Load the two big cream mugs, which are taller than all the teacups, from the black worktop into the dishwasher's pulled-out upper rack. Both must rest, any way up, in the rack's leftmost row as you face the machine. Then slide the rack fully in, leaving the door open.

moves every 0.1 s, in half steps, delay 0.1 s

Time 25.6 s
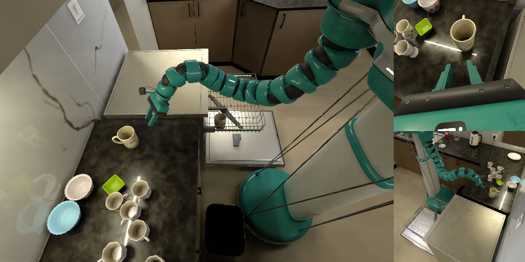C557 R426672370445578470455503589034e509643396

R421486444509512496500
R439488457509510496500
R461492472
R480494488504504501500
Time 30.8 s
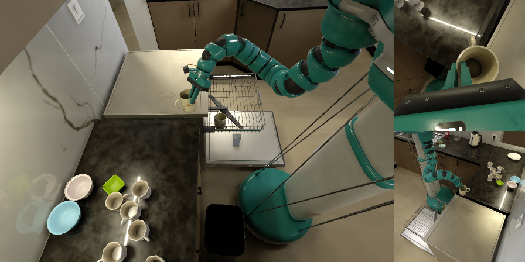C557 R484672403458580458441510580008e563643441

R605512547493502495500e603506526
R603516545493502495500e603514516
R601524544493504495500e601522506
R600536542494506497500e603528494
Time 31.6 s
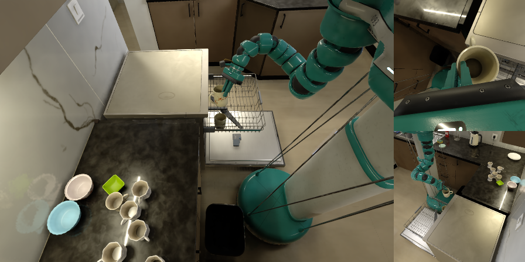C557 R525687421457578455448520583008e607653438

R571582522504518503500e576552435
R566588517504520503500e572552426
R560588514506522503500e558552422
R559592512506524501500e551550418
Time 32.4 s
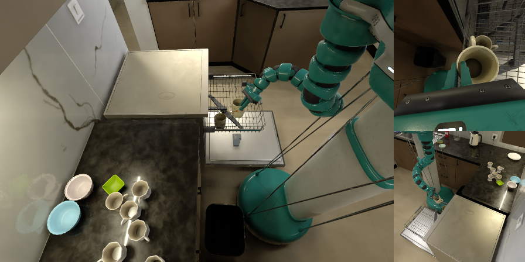C557 R551727427444579474476514596008e629674406

R518596500504508499500e497544473
R510592502502504498500
R504578501
R500558500
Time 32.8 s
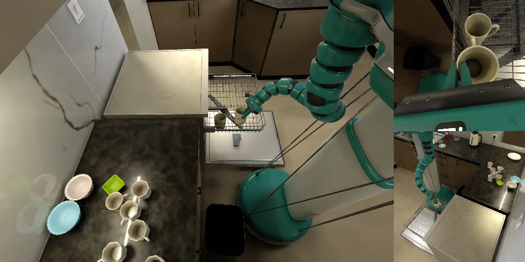C557 R554749427442579478481513597008e627684402

R500542500
R498532500
R500526498502500498518
hold
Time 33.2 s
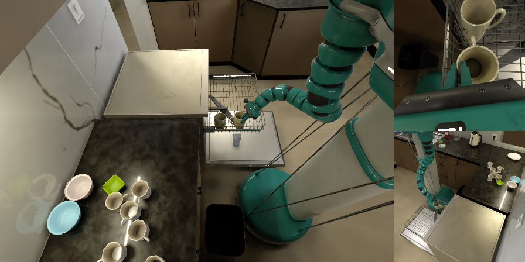C557 R554758428443579479481512597008e625687401

hold
R500498500500500500500
hold
hold
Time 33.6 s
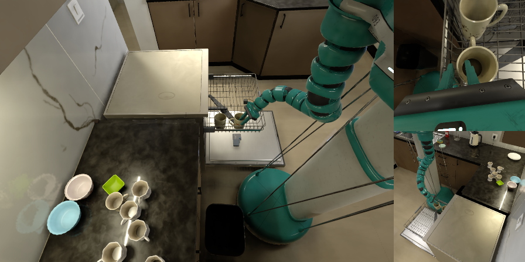C557 R554758428443579479481512597026e625688401

hold
R500498498
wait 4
Re490510490
Re485514483
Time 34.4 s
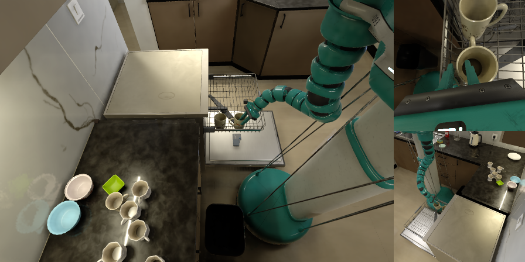C557 R554758428443579479481512597026e624688400

R498494500e487512485
R501468504e499494494
R507438507500502500500
R526430523502506500500
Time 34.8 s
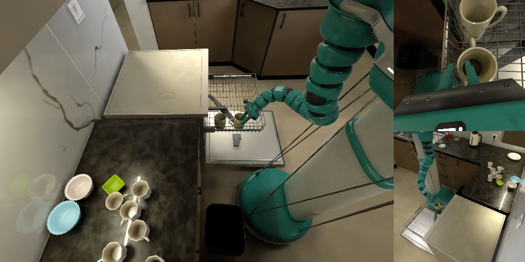C557 R555753428443580479481512598026e624687398

R544442545504514503500
R563460563506522503500
R575474574506526503500
R581482577506526503500
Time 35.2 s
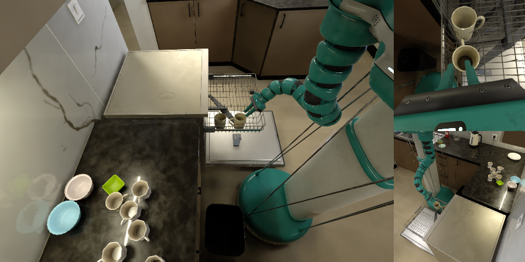C557 R567742441440579491496508600026e632681398

R583486577507526504500
R587492578507526504500
R589494579506524501500
R587496578506522501500
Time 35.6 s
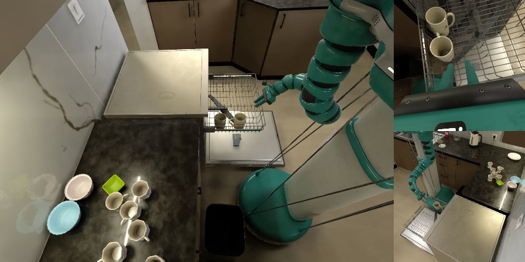C557 R583740455437578504512505599026e639680401

R587504576506522501500
R580512573506520501500
R573524565506516499500
R554544549504512499500
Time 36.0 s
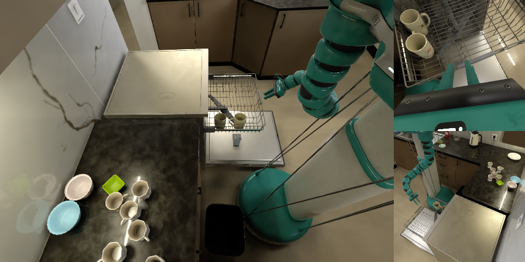C557 R603743472437576516527501596026e642680408

R528562532
R509564516
R504550509503502496500
R501528504
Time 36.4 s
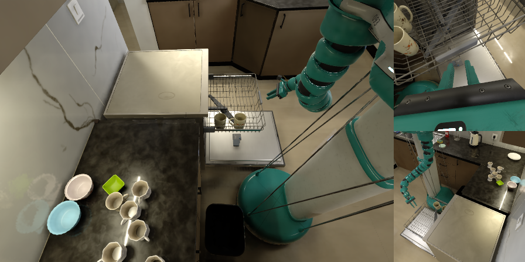C557 R606755477437576519529501596026e639685414

hold
R498502498
hold
hold
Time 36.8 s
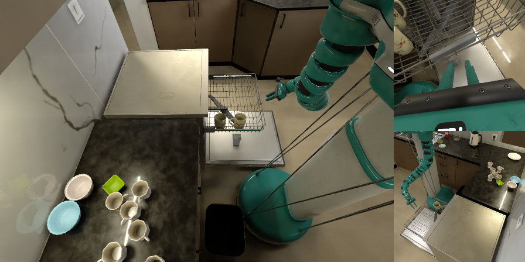C557 R606757477438576519530500596026e638685414

R500498498
R490498498
R469498500
R455498501
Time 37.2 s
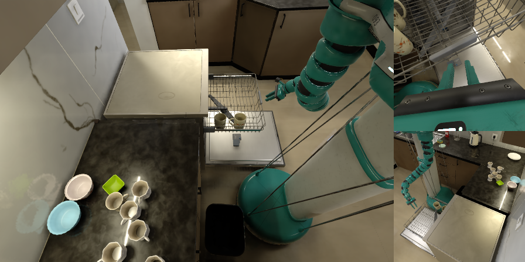C557 R602757477438576519530500596026e637686414

R455498501500502502500
R451498501501502504500
R432500503503504507500
R414500503504504511500
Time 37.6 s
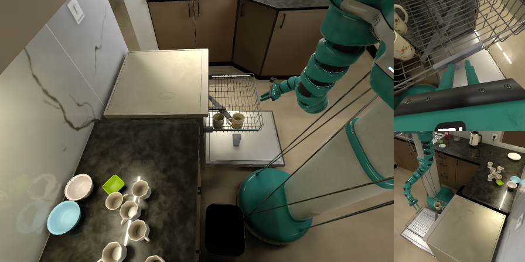C557 R593757478437575521531500595027e633688413

R400500503506504513500
R393500504506504513500
R392500501506506513500
R392498501505506515500
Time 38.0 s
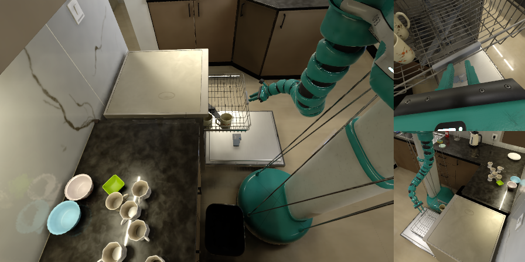C557 R571757479431568525534499594026e622693411

R394498502505504515500
R392498501506504513500
R394498502506506513500
R393498504506506513500
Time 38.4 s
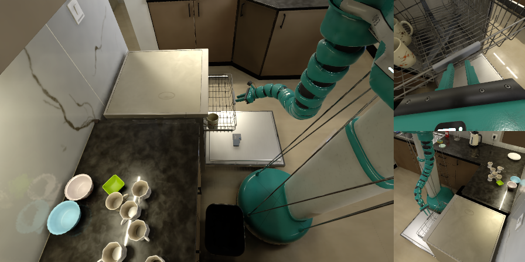C557 R549757480426560531538499593026e609698409

R391498503505504515500
R393498504506504513500
R394498502506504513500
R396498500504506511500
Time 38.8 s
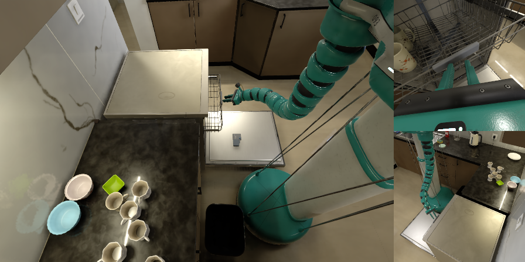C557 R526757481421551535541500591026e594701410

R398498500502504509500
R400496501503504505500
R404496502502504502500
R413498499500504500500
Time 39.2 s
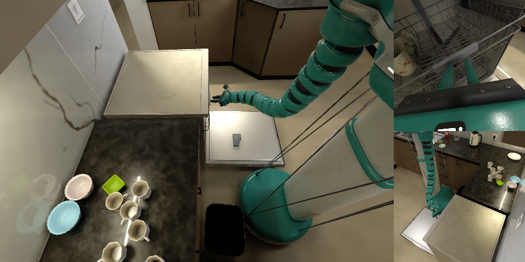C557 R502757481421547539544500590026e579701413

R429498500
R447498500500502500500
R465498499
R472496499
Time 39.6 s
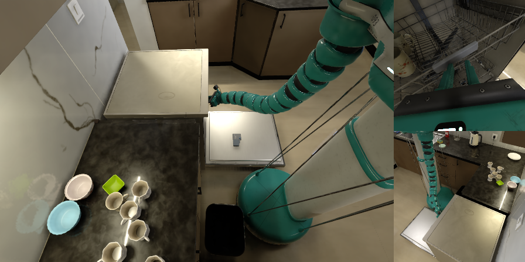C557 R492758482422547540545500589026e569699415

R474496499
R478496498
R484496499500502500500
hold
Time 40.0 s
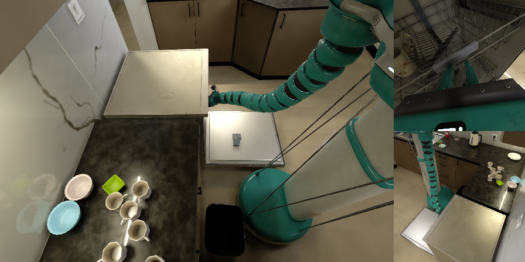C557 R490758481422548541546500589025e567698416

R485496501
R485496501500500502500
hold
hold
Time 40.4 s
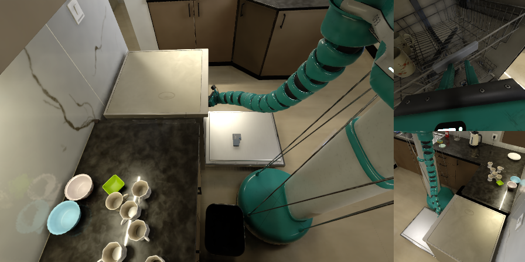C557 R490758481422548540546500589025e567698416

R513492486
R540486473498500498540
R566484464496502491540
R575480460492500486540e572506453
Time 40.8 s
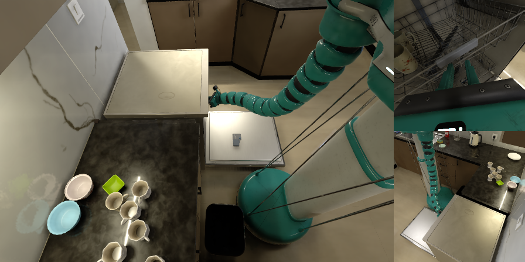C557 R497755477423551539546500589030e574700409

R577480462491500484540
R570478467493500484540
R555486470492500486540
R541490479496500491500
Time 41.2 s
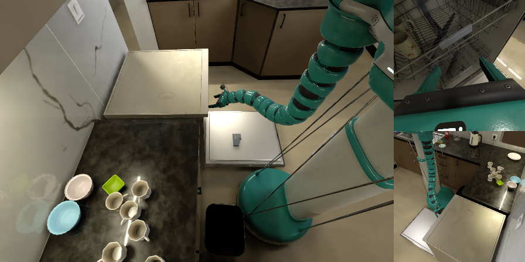C557 R511751470430562536546500589109e586699401

R525496487497500495500
hold
hold
hold
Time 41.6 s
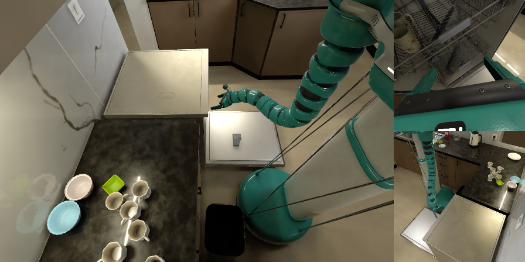C557 R514751468432564535546500589110e588699399

hold
hold
hold
hold
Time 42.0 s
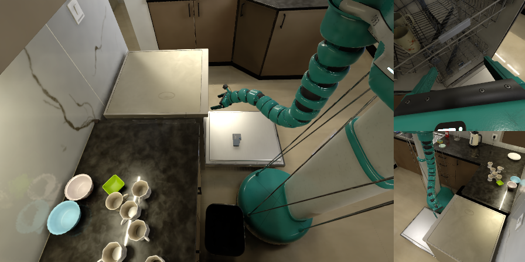C557 R514751468432564535546500589110e588699399

hold
hold
hold
hold
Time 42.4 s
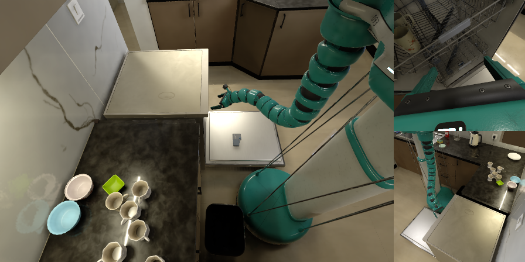C557 R514751468432564535546500589110e588699399

done
